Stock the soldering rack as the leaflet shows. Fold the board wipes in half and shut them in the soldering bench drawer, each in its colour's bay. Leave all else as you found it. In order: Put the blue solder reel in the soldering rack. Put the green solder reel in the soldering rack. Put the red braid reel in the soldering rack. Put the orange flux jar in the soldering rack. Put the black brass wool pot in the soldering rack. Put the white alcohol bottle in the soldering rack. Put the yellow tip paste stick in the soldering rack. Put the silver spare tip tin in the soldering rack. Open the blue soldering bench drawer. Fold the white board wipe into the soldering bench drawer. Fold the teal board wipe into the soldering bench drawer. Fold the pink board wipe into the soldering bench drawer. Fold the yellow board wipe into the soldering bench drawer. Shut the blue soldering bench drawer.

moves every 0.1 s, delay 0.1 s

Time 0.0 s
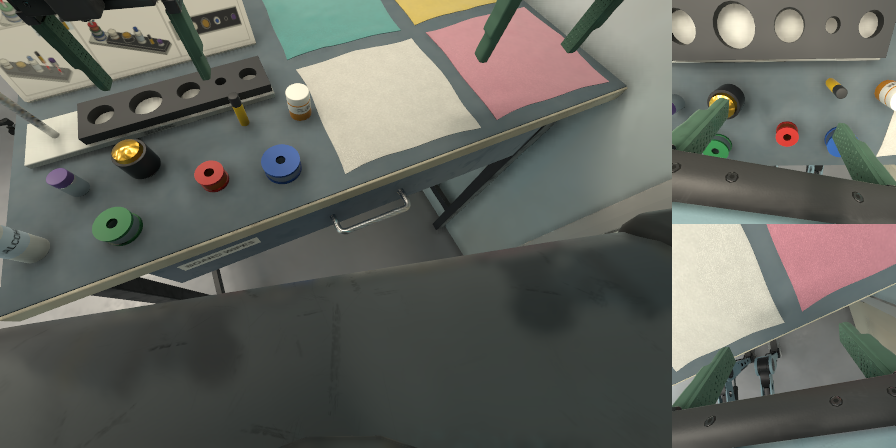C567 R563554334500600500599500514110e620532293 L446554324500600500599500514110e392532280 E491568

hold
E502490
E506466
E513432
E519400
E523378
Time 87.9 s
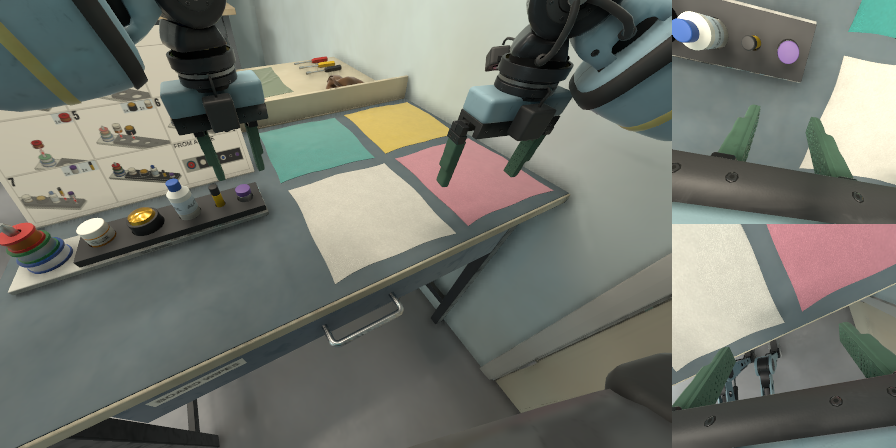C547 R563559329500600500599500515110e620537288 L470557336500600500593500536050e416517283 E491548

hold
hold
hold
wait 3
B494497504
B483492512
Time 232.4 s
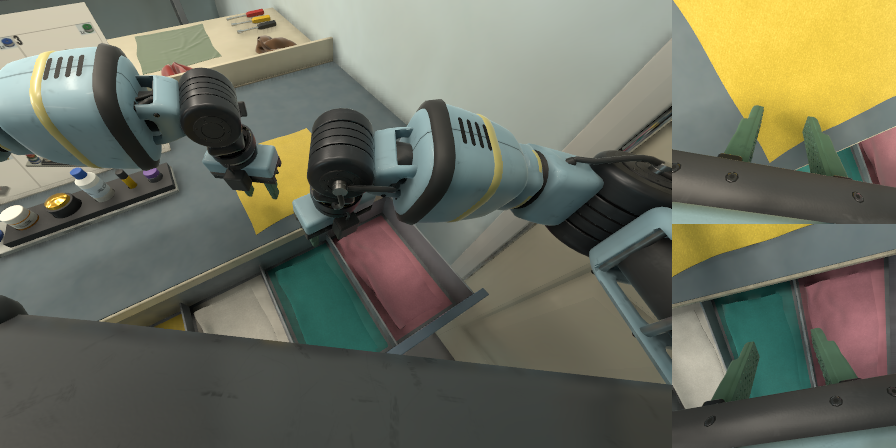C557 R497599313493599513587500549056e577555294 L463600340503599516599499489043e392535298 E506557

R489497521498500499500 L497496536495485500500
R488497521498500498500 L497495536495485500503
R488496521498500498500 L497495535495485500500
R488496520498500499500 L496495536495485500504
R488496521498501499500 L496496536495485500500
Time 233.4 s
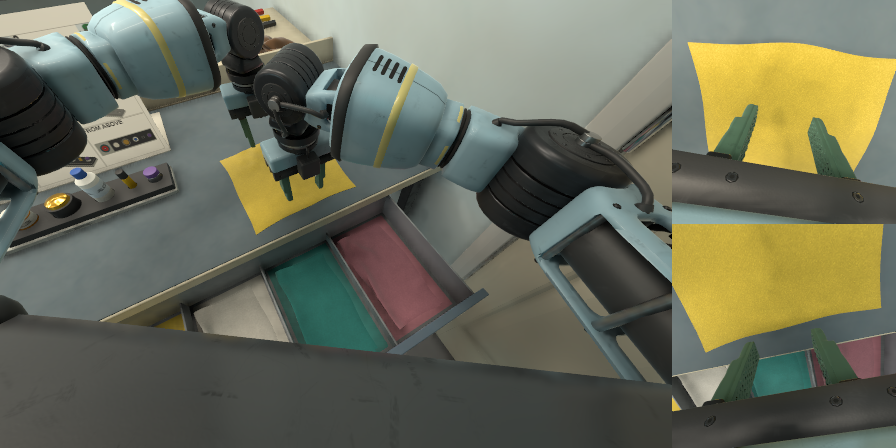C557 R484596338497600505588500548056e553548296 L461596375501600499590500544054e421536309 E506557

R491500516 L500501509501493500500e511503503
R493500512 L501501506501496500497e508500502
L501500504e505498501
Le502501501
hold
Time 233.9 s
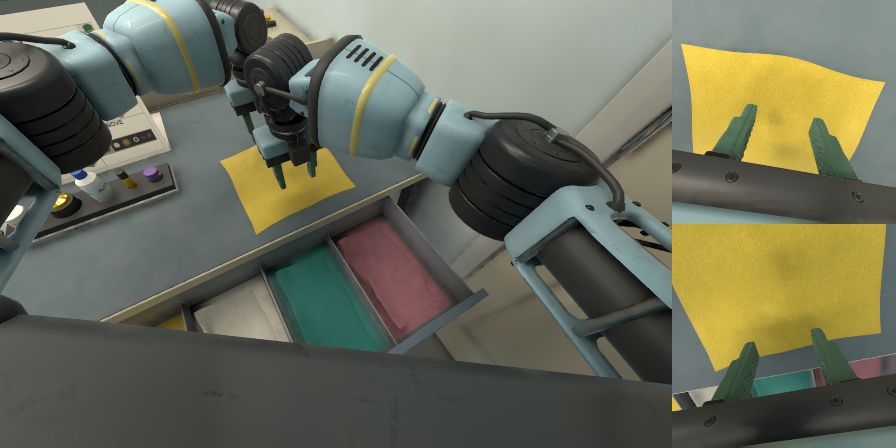C557 R481596342497600506588500548056e546546295 L462596378501600500588500548056e425536310 E506557

hold
hold
hold
R500505500500499500500 L499505499500499500500
R500511500 L499511499
R501517501500499500500 L499517499500498500500
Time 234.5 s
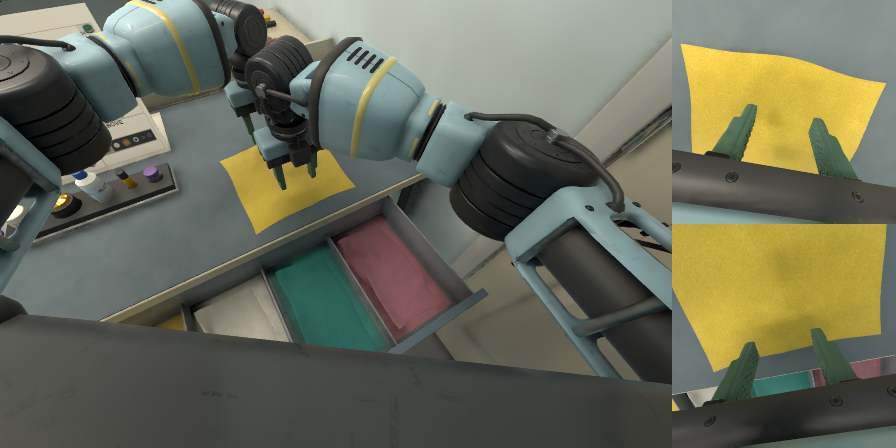C557 R482599342497600506587500549056e547548295 L461599377501600500587500549056e424538310 E506557

R501520501500498500500 L499519499
R501518500 L499518498500498500500
R500515499500499500500 L499515499
R500510500 L500511500
R500508500 L500508500
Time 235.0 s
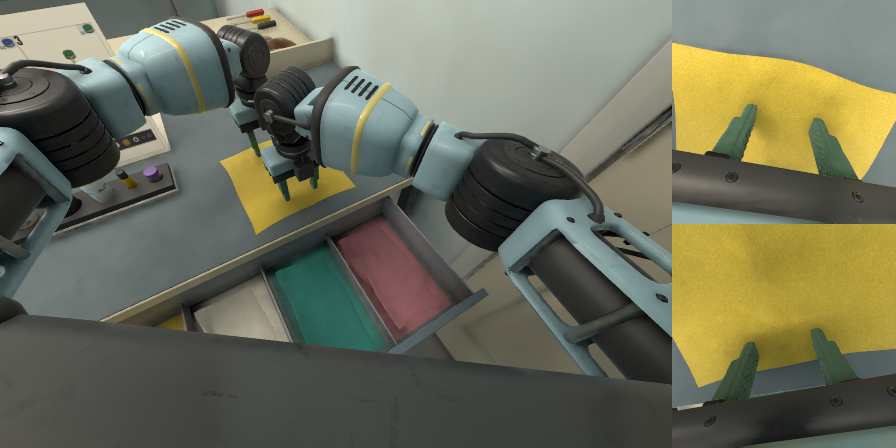C557 R482607342497600506586500551056e547552294 L461607377501600500586500551056e424542310 E506557

R500506500 L500505500
R500506500 L499505500
R500505500 L500506500
R500505500 L500506500
hold
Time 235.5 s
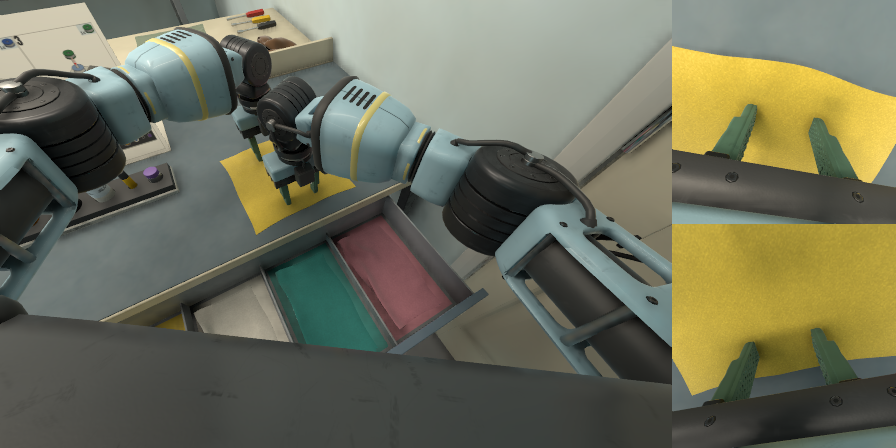C557 R482610342497600506586500551056e546553294 L461610377500600500586500551056e425544310 E506557

hold
R500503500500499500494 L500503500500500500494
hold
hold
hold
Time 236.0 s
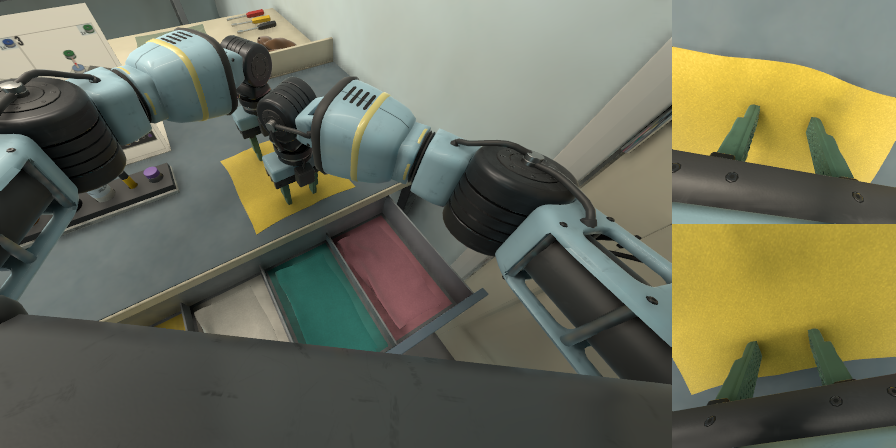C557 R482610342496600506586500552051e546553294 L461610377500600500586500551051e424544310 E506557

R500503501500500500494 L501503500499500500494
hold
hold
hold
R500503500500500500495 L500503500500500500495
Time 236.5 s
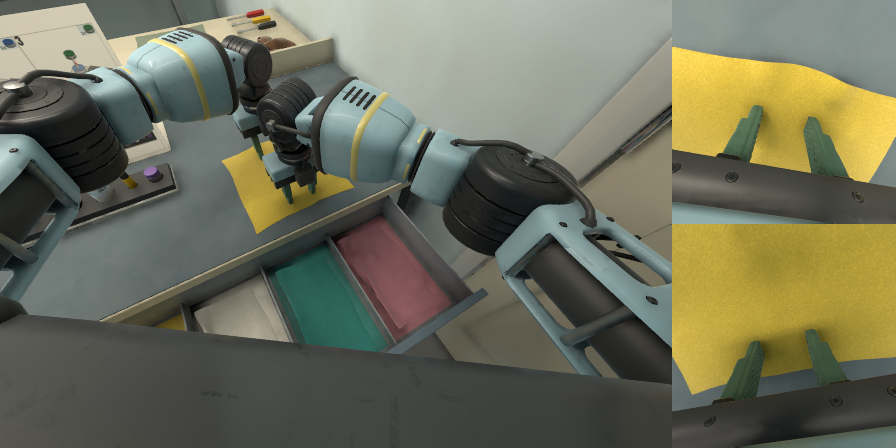C557 R482610343496600506586500552045e546553294 L461610377500600500586500551045e425544310 E506557

hold
hold
hold
R501503500500501500494 L500503500500500500495
hold
R501503501499500499500
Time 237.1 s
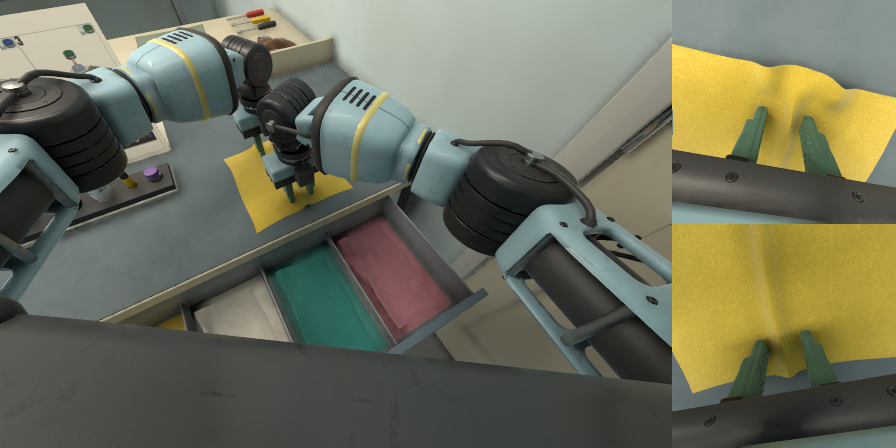C557 R482610342496600507586500551035e547553294 L461610377500600500586500551036e425544310 E506557

hold
R500503500500500500495 L499503500499500500494
hold
hold
hold
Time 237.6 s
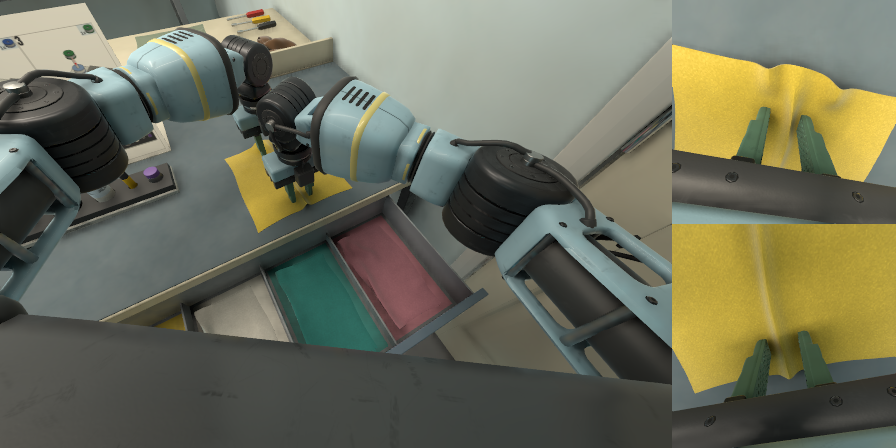C557 R482610342496600506586500551031e546553294 L461610377500600500586500551030e425544310 E506557

R501503501500500500494 L500503500500500500495
hold
hold
hold
R501503501500500499495 L499503500500500500494
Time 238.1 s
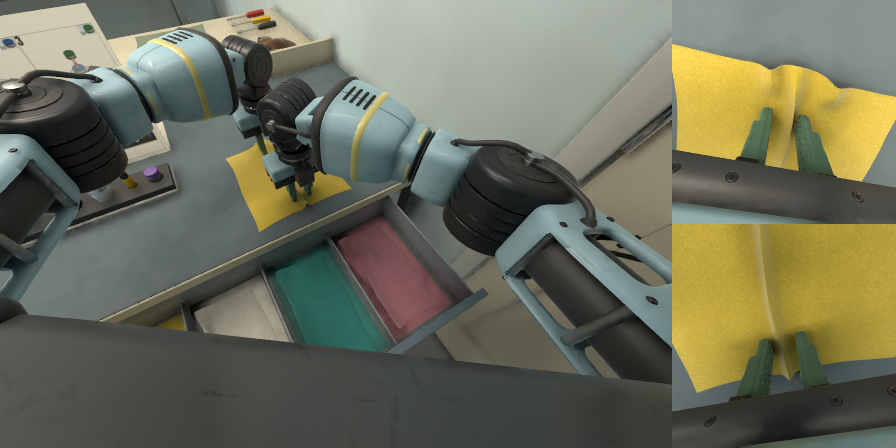C557 R482610343496600506586500551020e546553294 L461610377500600500586500551020e425544310 E506557

hold
R500503500
hold
R500503500500500500494 L499503500499500500495
hold
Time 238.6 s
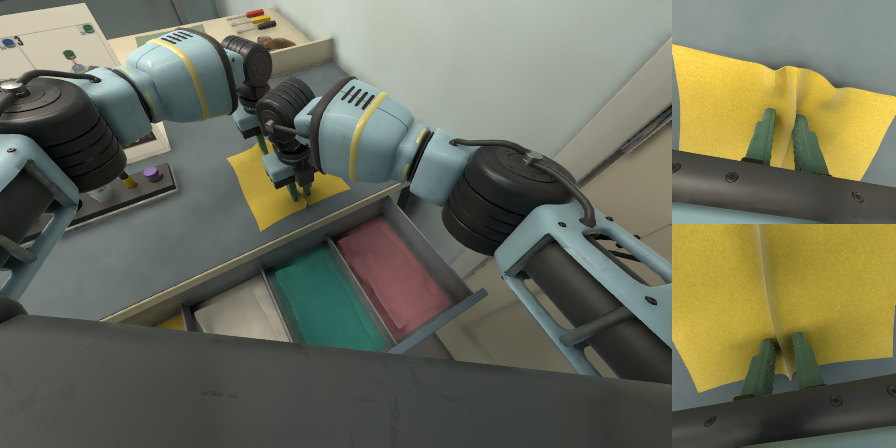C557 R482610342497600506586499551015e546553294 L461610377500600500586500551015e425544310 E506557

R501503501 L500503500
hold
R501503501500500500495 L500503500500500500495
hold
hold
hold
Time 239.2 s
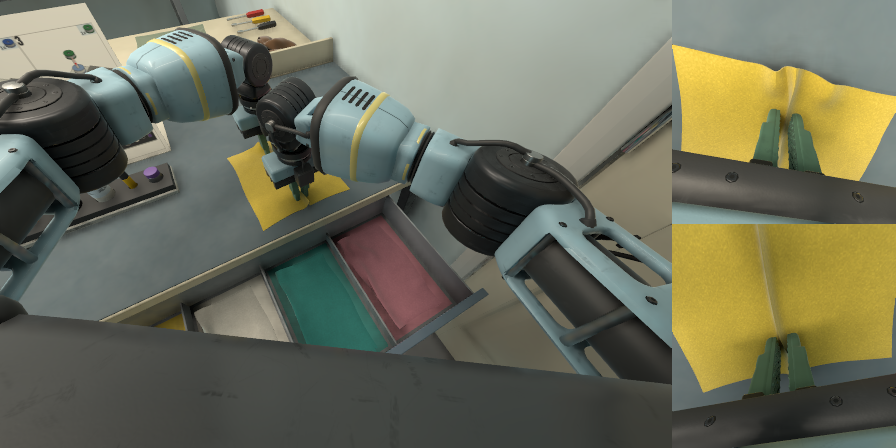C557 R482610342497600506586500552010e546553294 L461610377500600500586500551011e425544310 E506557

R501503501500500500497 L499503500500500500496
hold
R501503500500500500504 L499503499499500500503
hold
R500503500499500500495 L499503499499500500495
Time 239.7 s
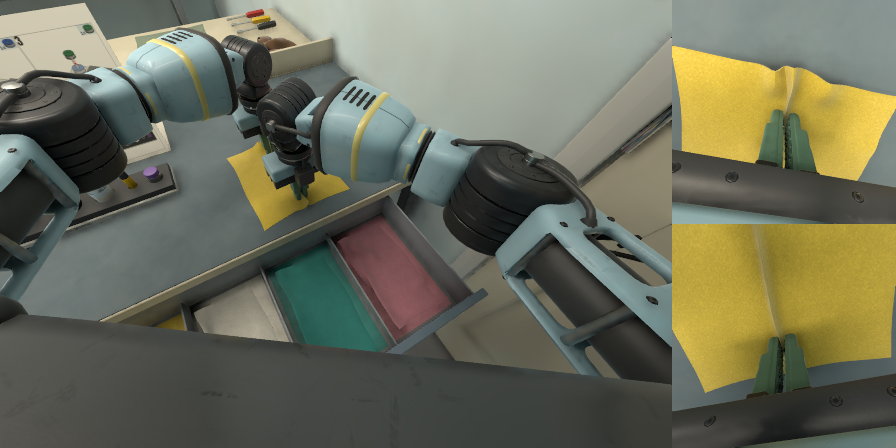C557 R482610342496600506586500552005e547553294 L461610377501600500586500551005e425544310 E506557

hold
hold
hold
hold
R500503500
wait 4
R500498500501501500500 L499498500500500501500
R500492500 L499492500
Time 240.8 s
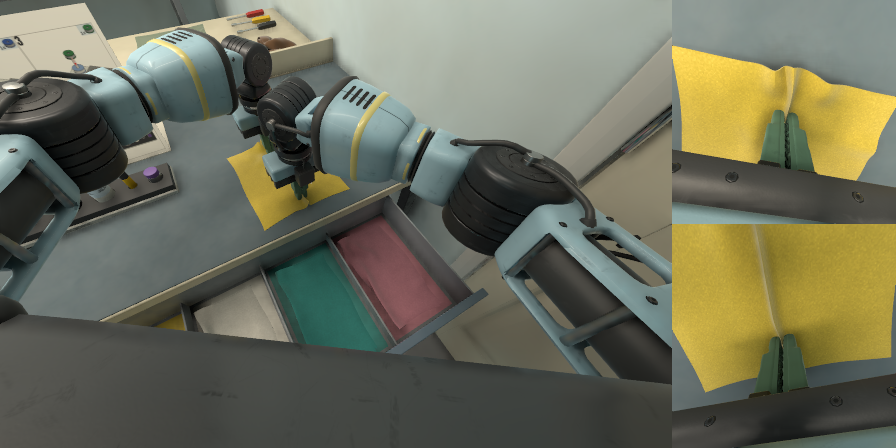C557 R482609342496600506586500551002e547553294 L461609377500600500586500551002e425544310 E506557

R500486500 L499486500501500501500
R500483499501500501500 L500483499
R499482499502501501500 L500482500501501500500
R499482500502501501500 L501482500501501500500
R500483500 L500482500e498487500
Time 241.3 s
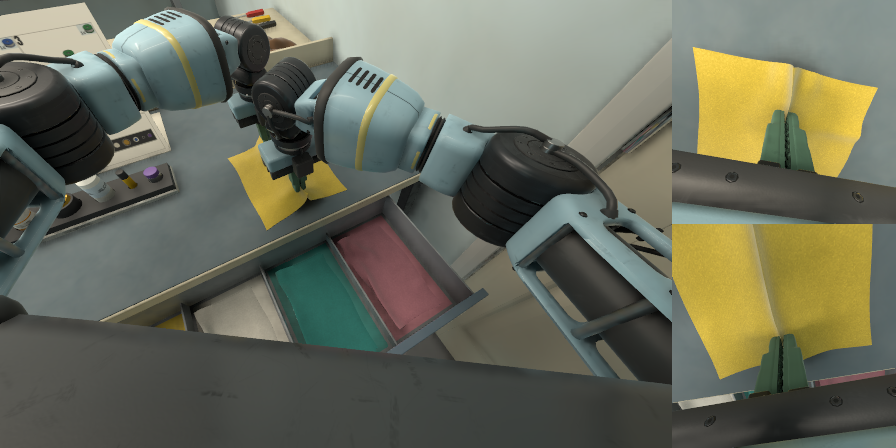C557 R481601342495599509587500550002e549549295 L461601377499600502587500550002e423539309 E506557

R500483500501500501500 L500482500501500501500
R500482499 L500482500
R500482499501501501500 L500482501501501501500
R499482499502501501500 L500482501
R499482500 L501483501
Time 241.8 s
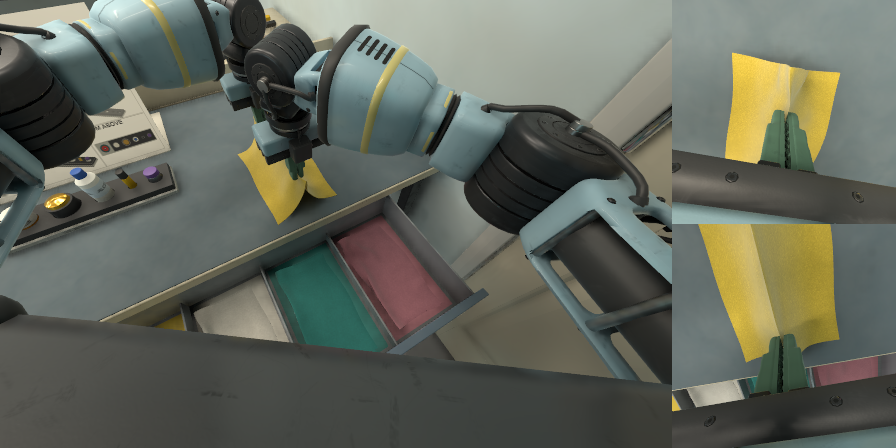C557 R481591342494599512587500549002e551544296 L461591377498600503587500549002e422533309 E506557

R500483500501500501500e500496501 L500483501501500500500
R500483500501501501500 L500482500502501501500
R500483500502501500500 L500482500
R499482500 L500483500
R499486500501500501500 L500485500
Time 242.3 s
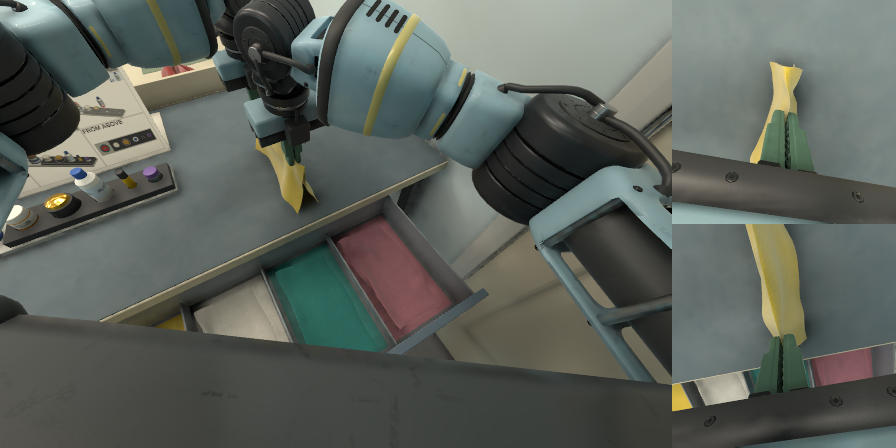C557 R481580342493599514587499549002e551540296 L461580377497600505587500549002e422529309 E506557

R500489500 L501489501501500500500
R500494500 L501494501
R500498500 L500498500
hold
hold
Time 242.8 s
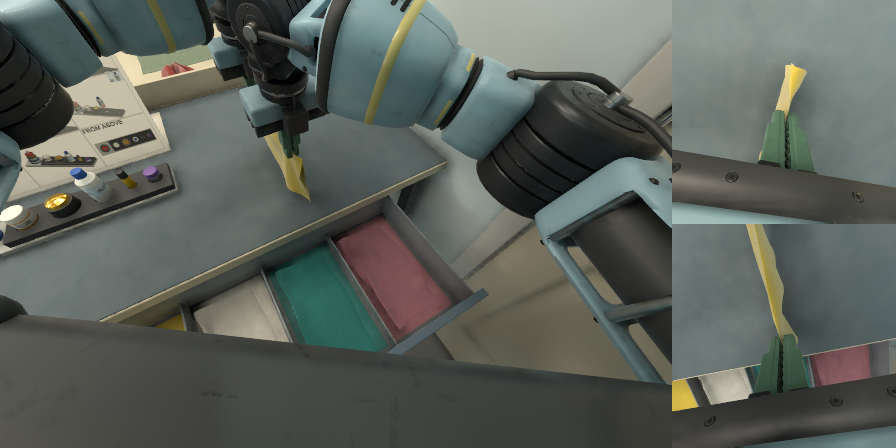C557 R481578342492599515587500549002e551539296 L461578377497600506587500549002e422527309 E506557

hold
hold
hold
hold
hold
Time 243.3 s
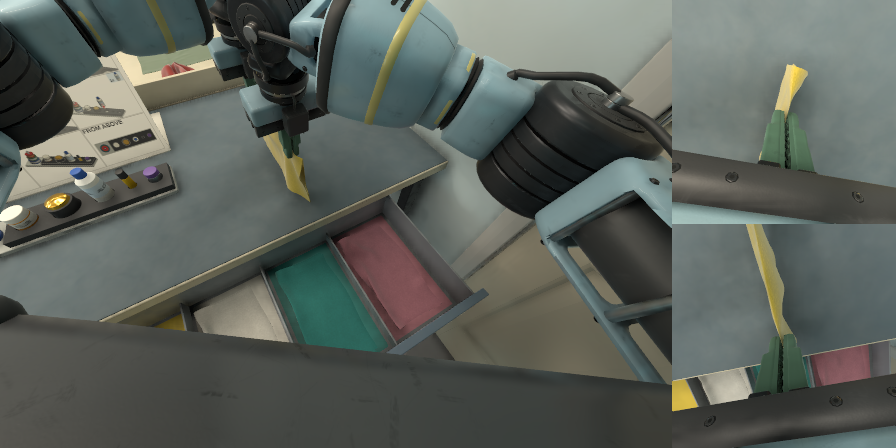C557 R481578342492599515587500549002e551539296 L461578377497600506587500549002e422527309 E506557

hold
hold
hold
hold
hold
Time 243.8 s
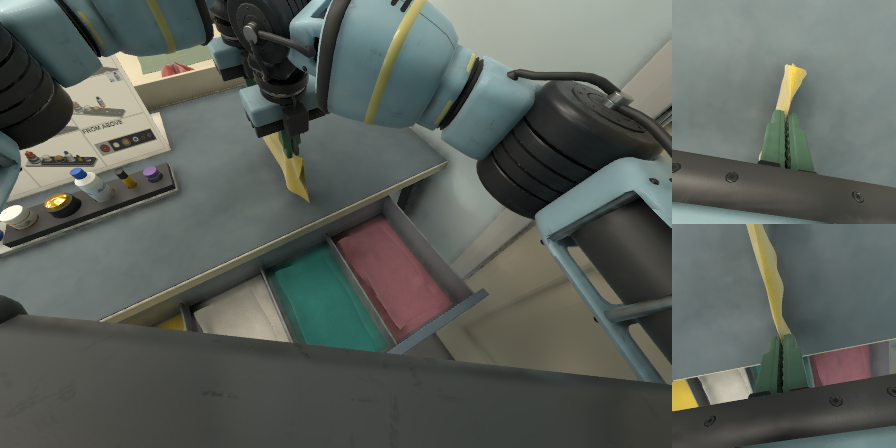C557 R481578342492599515587500549002e551539296 L461578377497600506587500549002e422527309 E506557

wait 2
B499500500
B491500500
B477501500
B461502500
B450502500
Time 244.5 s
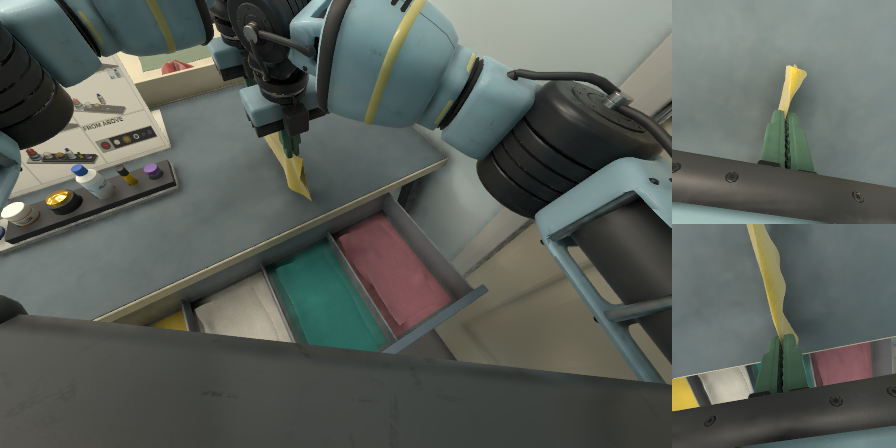C557 R481579342492599514587500549002e551538295 L461579377497600505587500549002e422527308 E506557

B445502500
B447502500
B455502500
B468501500
B484501500
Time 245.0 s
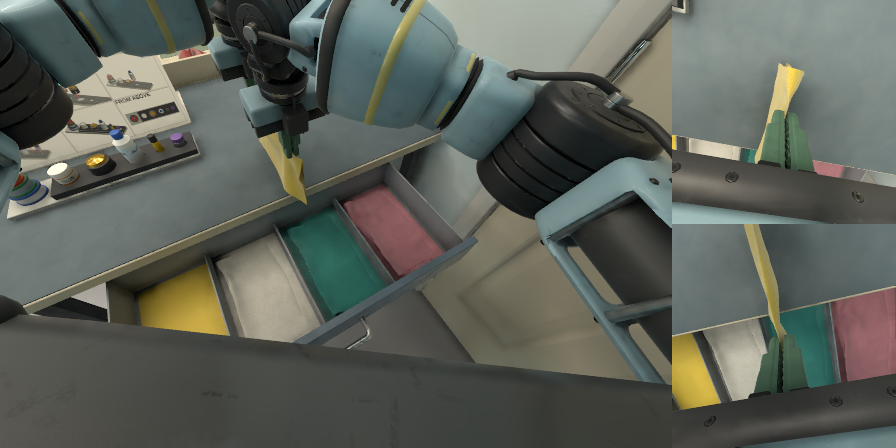C556 R481578342492599515587500549002e551539296 L461578377497600506587499549002e422527308 E506557

B496502502
B497507507
B491513513
B485519519
B480524524
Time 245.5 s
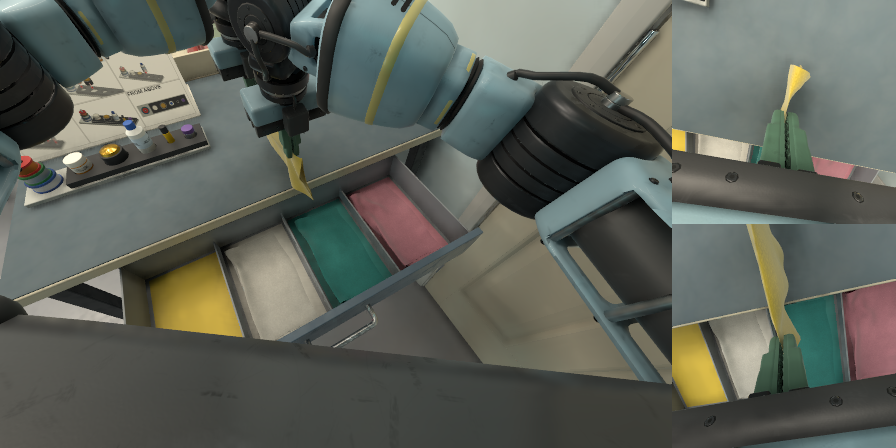C557 R481578342492599514587500549002e549538295 L461578377497600505587500549002e419527306 E506557

B476528529
B473531532
B471533534
B471534535
B471534536
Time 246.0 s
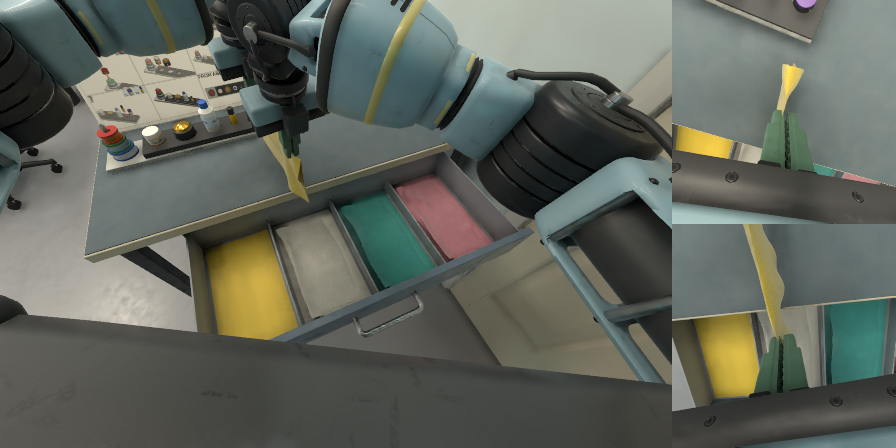C557 R481578342492599515587500549002e548539296 L461578377497600506587500549002e418527306 E506557

B472533534
B474531532
B477528529
B480523525
L501500501500500501500 B484518519
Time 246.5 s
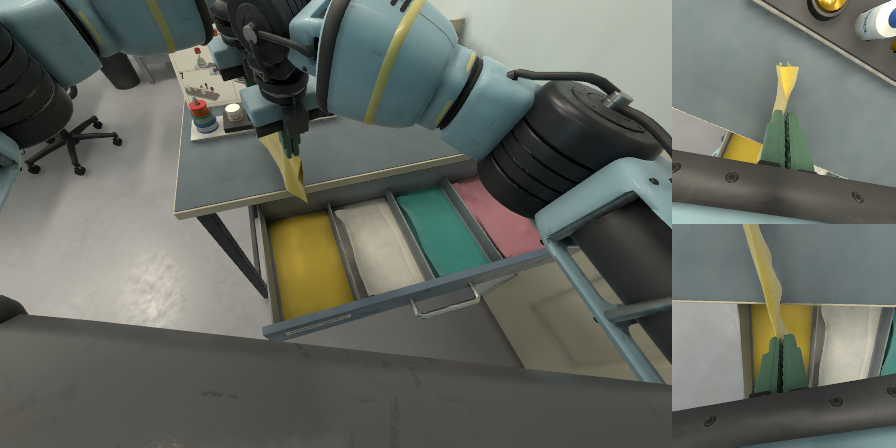C557 R481578342492599515588499548002e552539296 L462578377498600506587499548002e422527309 E506557

B489513514
B494508508
hold
hold
hold
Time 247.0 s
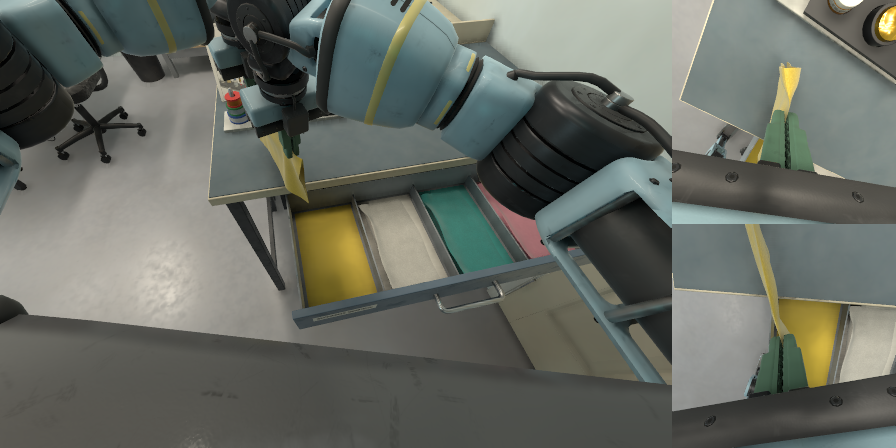C557 R481578342492599515587500548002e552539296 L461578377497600506588500548002e423527309 E506557

hold
hold
hold
hold
hold
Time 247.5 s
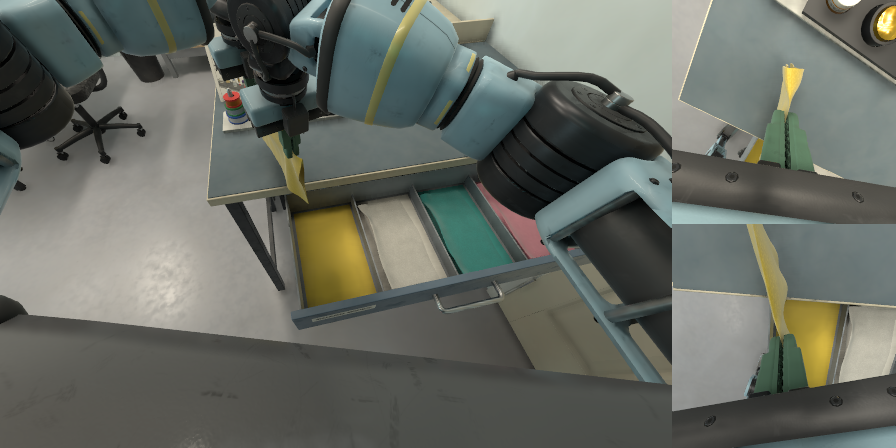C557 R481578342492599515587500548002e551539296 L461578377497600506587500548002e422527309 E506557

hold
L501500500
R503500498 L504500498
R507500495500501500500 L508500496500501500500
R512500492500502500500 L513500493500502500500
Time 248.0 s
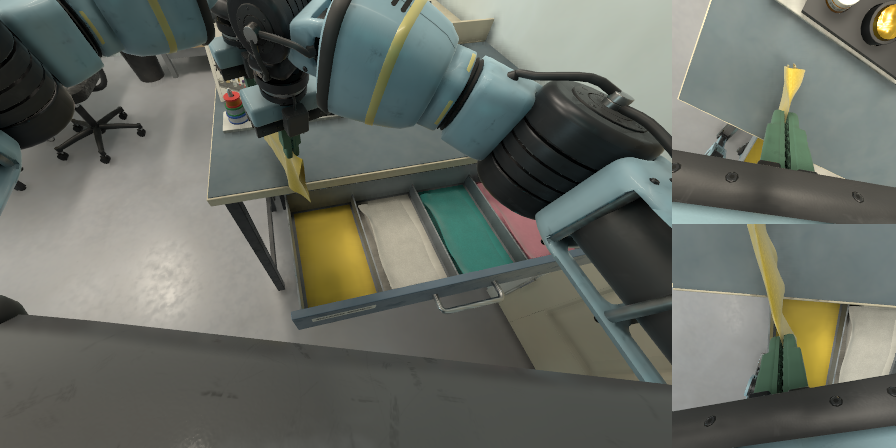C557 R483578341492599515588500548002e553539296 L463578376497600506588500548002e423527309 E506557

R515500488500503500500 L519500490500503500500
R520500485500504500500 L524500487500504500500
R523500483499504500500 L528500485500504500500
R524500483499504500500 L529500484500504500500
R523500482500504500500 L529500484500504500500
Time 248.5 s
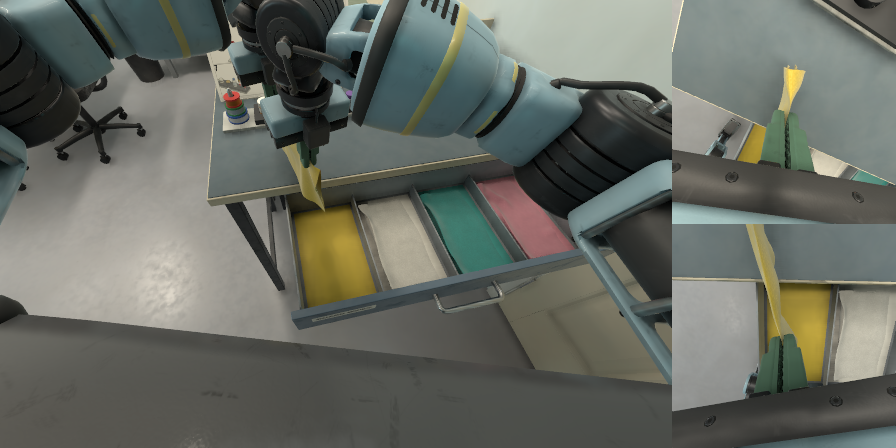C557 R493578333493599516591500542002e567541297 L476578369497600506591500542002e425527309 E506557

R523500482500504500500 L528500485500504500500e511496501
R523500482499504500500 L529500485500504500500e513496501
R523499483499504500500 L529499485500504500500e514496501
R524499483500504499500 L529500485500504500500
R524499483500504499500e527493494 L529499485501504500500
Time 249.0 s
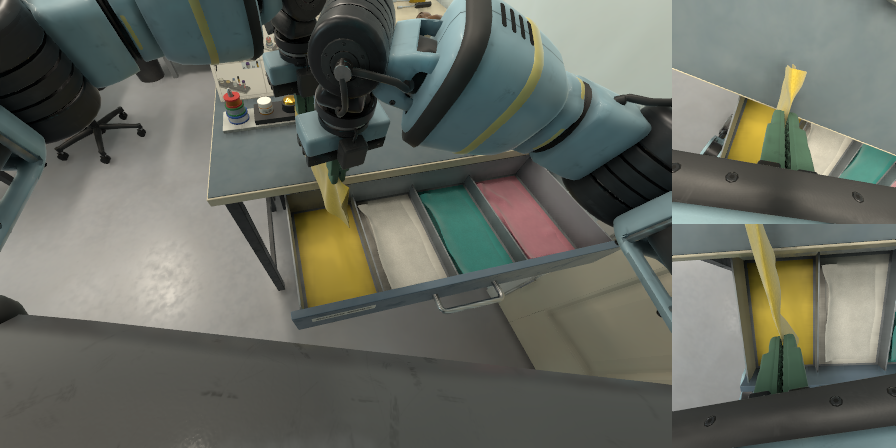C557 R506578323494598517594500535002e581543294 L491578361497600507594500535002e432525309 E506557

R523500482500504500500e527491493 L529500484500504499500
R523499482499504500500e524495493 L528500485500504499500
R523500482499504500500e523500492 L528501485500505500500
R523500483500504500500 L529500485500505500500
R523500483500504500500 L529499485501504500500
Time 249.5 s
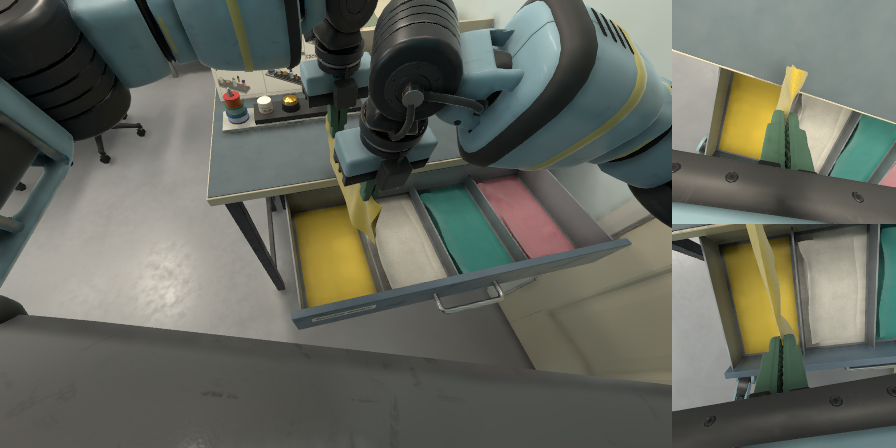C557 R517578314495598517596500528002e595541290 L505578353498600508596500528002e441525309 E506557

R523501483499505499500 L528501485501504500500
R522502483499505499500 L527502486500504500500
R518508486500503500500 L523509488500503500500
R514514490500502500500 L517515491500503500500
R507519495 L509520495
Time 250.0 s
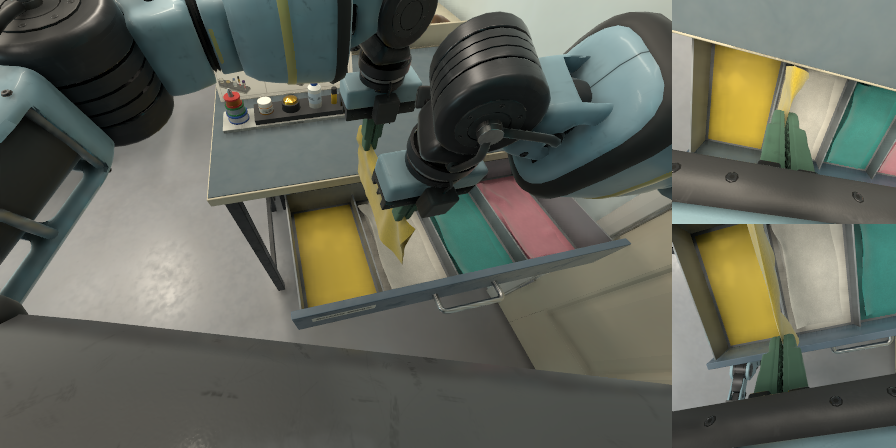C557 R528580306497598517598500521002e605543285 L519580346498600508598500521002e450528309 E506557

R502523498 L503523498e503509501
R500524500 L500524500e500509501
R501524500 L500523501e501509501
R501524499 L500524501e501512501
R501524499 L500523501
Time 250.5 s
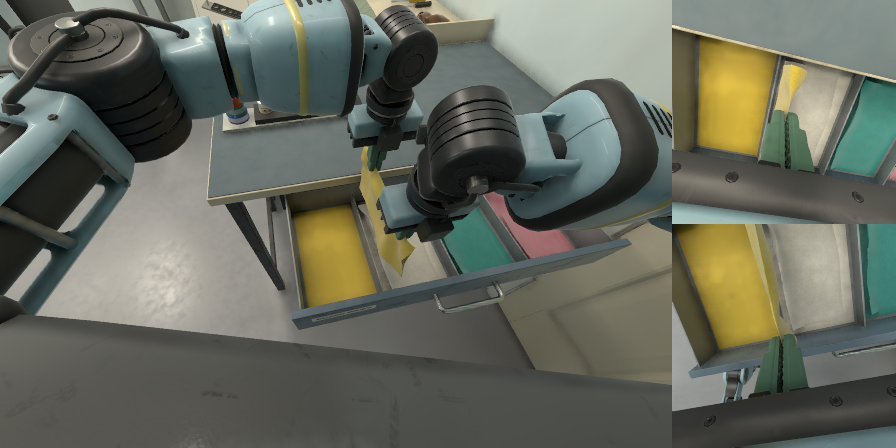C557 R529592305497599517598499521002e606550283 L521593345498600508598500520002e452533309 E506557

R500523500 L500523501
R500521500 L499522501
R500517500 L500517500
R500512500 L500512500
R500506499 L500506500
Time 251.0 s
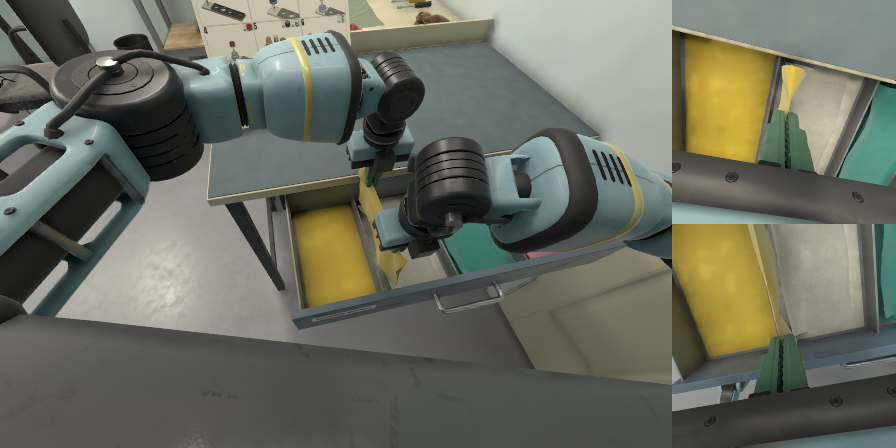C557 R529603305497599517598499521002e606556281 L521603345498600508598500520002e452539309 E506557

hold
hold
hold
hold
hold
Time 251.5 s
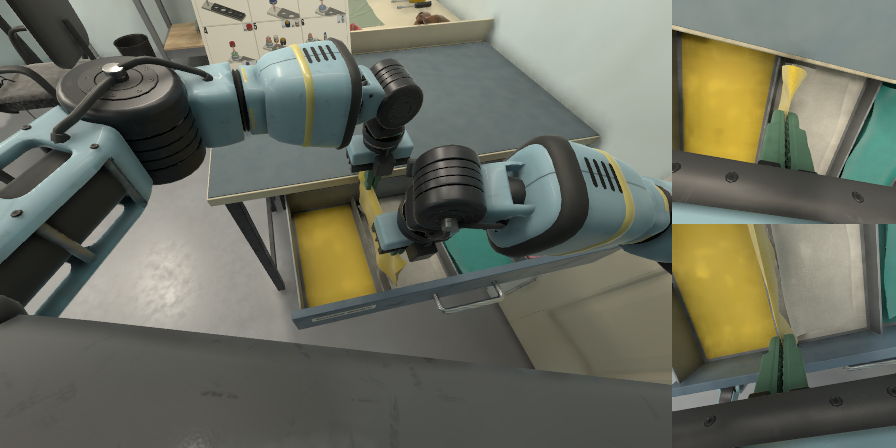C557 R529604305497599517598499521002e606556281 L521605345498600508598500520002e452539309 E506557

hold
hold
hold
hold
hold
R495502499500501500500 L495502499501500499500
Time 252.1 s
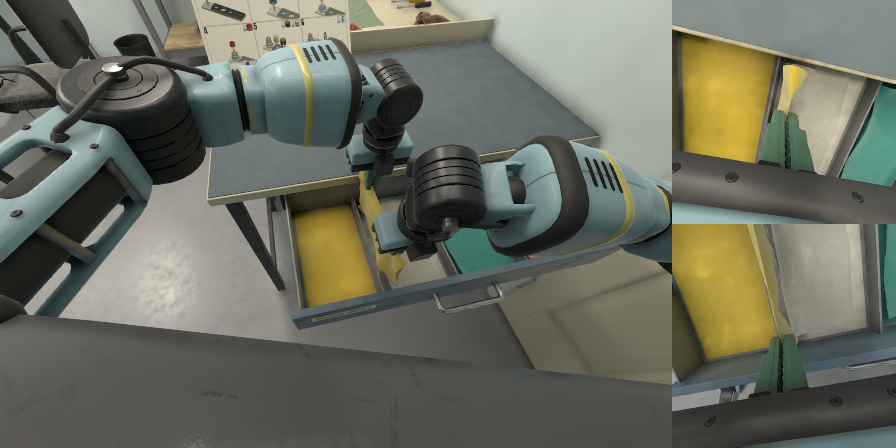C557 R529604305497599517598499521002e606556281 L521605345498600508598500520002e452539309 E506557

R490504497500501499500 L490504498
R486506497 L486506497500500499500
R485506497500500499500 L485506497500500499500
R485506496500500499500 L485506497500500499500
R485506496501500499500 L485507497500500499500
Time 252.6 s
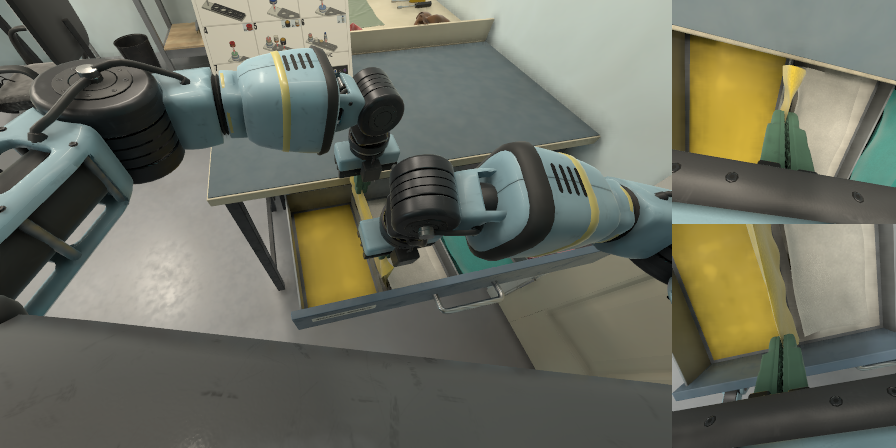C557 R522607304499599517598498520002e599558285 L514607343500600509598498520002e443540310 E506557

R485508496501500499500 L485508497500501499500e481500500
R485509496500501499500 L485509497501501499500e482500500
R486511497500501499500 L486510497501500499500e484502500
R487512497500500499500 L486512497500500499500
R488511497 L488512498
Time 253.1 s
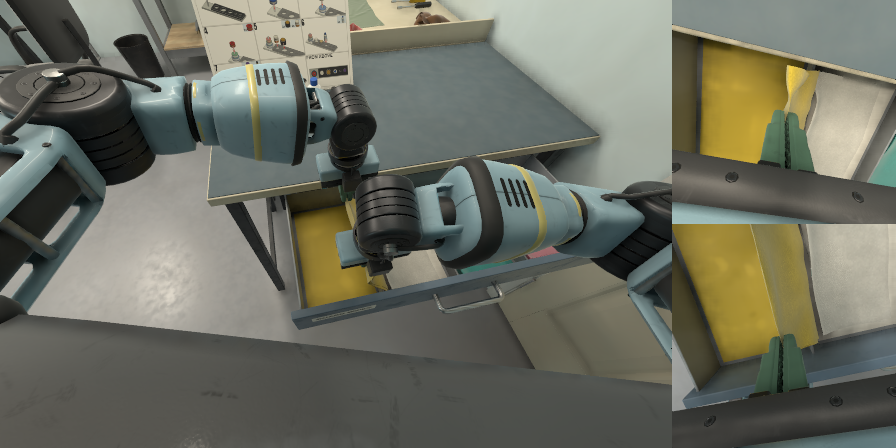C557 R515613302501598518598495519002e591562288 L506613342502600509598496520002e434542310 E506557

R489512497500500499500 L489512498500500499500
R489513497 L488513498
R489512497 L488513498
R490512498 L489512498
R490512498500500499500 L490512498500500499500
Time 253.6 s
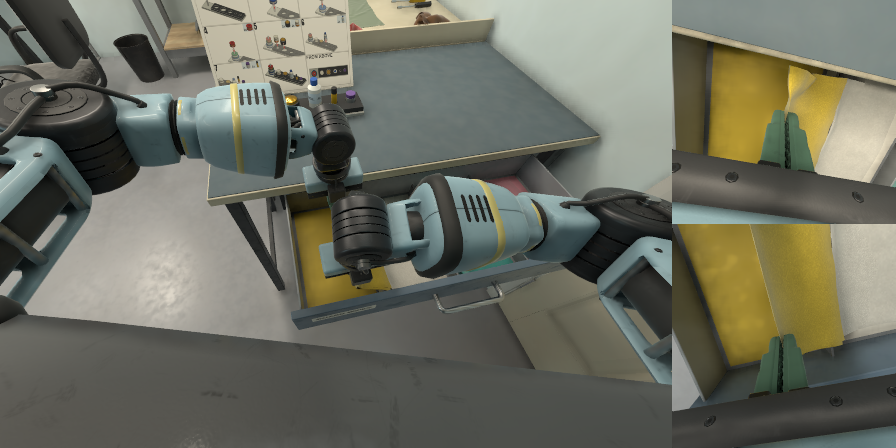C557 R509619301502598518598494519002e585566289 L500619340503600509598495520002e428545310 E506557

R490511498 L491512498
R490511498 L491512498
R491511498 L491511498
R491511498 L490511498501500499500
R491511498501501499500 L490511498
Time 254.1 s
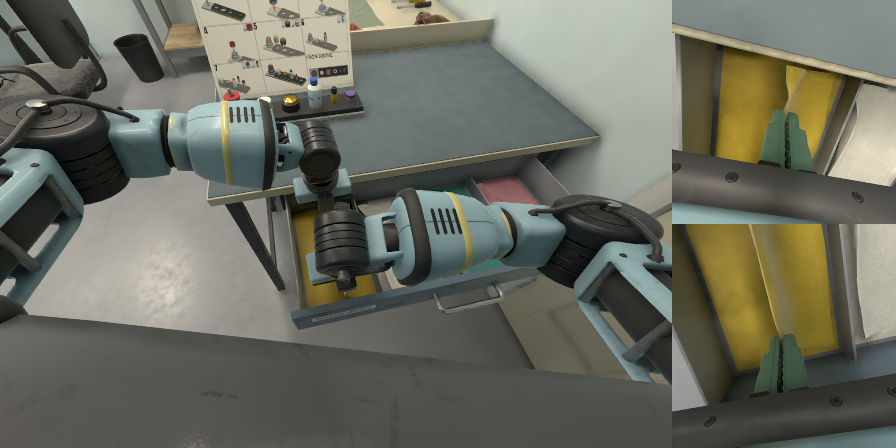C557 R503625300503598518598494519002e579569289 L495626339505599510598493520002e423549309 E506557

R491511498 L491512498e492502498
R491510498 L491511499
R492509498 L493509499
R492509498 L493508498
R493508498 L492508498
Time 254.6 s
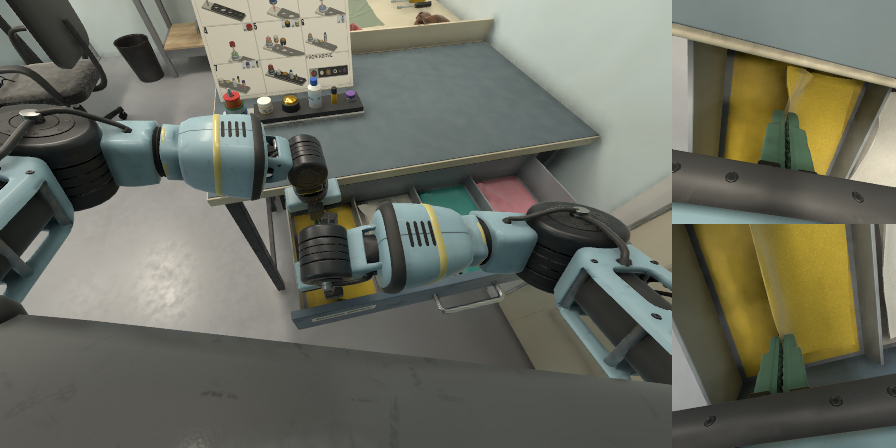C557 R499631299504598519598492519002e573572289 L490631338505599510598493520002e419551308 E506557

R493508498 L492508499
R493507498 L493508499
R493508498 L493508498
R493508498 L493508498
R493508498 L493507499
